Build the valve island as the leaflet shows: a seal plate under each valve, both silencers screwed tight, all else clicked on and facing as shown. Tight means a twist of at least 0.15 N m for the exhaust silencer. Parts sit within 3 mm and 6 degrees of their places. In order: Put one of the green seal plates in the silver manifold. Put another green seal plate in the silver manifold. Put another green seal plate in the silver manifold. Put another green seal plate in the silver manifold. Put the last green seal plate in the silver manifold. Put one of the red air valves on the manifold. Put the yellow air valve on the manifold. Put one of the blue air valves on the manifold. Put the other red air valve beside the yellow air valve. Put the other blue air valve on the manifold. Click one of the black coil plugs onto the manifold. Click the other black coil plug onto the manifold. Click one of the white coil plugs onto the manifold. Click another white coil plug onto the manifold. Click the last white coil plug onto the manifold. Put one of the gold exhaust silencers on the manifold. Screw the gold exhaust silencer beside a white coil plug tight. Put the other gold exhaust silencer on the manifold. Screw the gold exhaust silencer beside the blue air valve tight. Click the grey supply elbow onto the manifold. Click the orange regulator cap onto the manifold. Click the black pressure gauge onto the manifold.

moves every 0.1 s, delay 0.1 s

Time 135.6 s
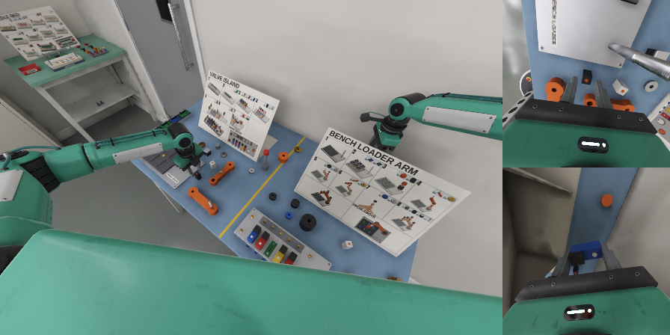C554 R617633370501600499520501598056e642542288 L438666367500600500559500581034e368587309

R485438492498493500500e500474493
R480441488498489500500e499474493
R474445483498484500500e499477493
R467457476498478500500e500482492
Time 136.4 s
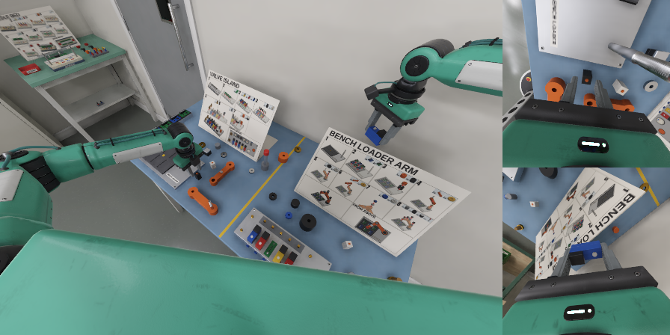C554 R591602352502600496461505592056e644528280 L438665367500600500559500581034e368587309

R456520459498465502500
R455525460498465503500
R454527460498466503500e492508516
R455529460499466503500e488507520
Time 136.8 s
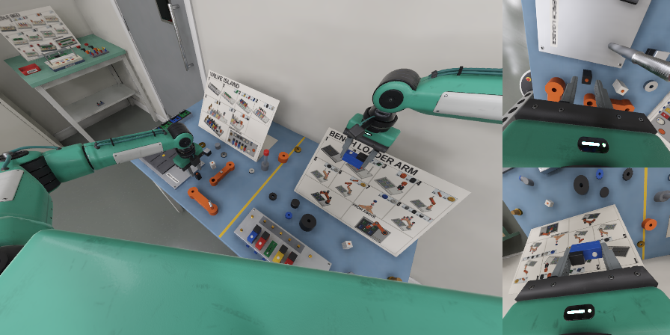C554 R572612335502600494420505560056e642531284 L438665367500600500559500581034e368587309

R456529461500466503500e485509523
R456529462500466503500
R457530463500466502500
R458530463500466502500
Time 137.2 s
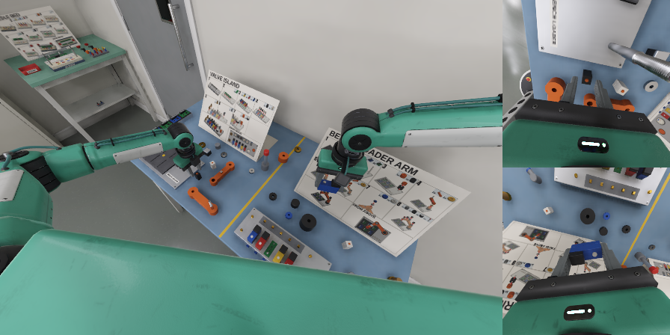C554 R553625319502600495401502514056e635536295 L438665367500600500559500581034e368587309

R458530463500466503500e467518535
R459531464501466503500e462517536
R459532464502466502500e457523537
R458533464502466502500e450529536
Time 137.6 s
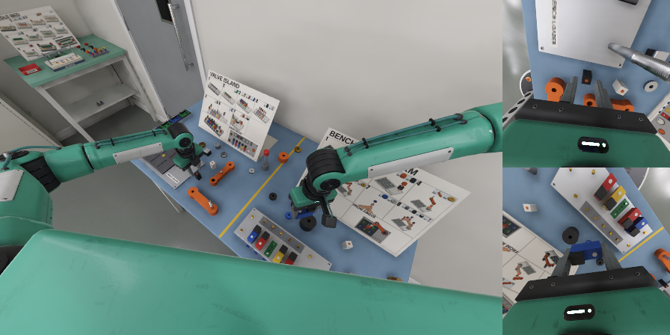C554 R538637306501600496405500469056e623541306 L438666367500600500559500581034e368587309

R459534464502467502500e446532533
R464534468502470501500e447532528
R471534472501475501500e453530520
R480531481501483501500e467526512
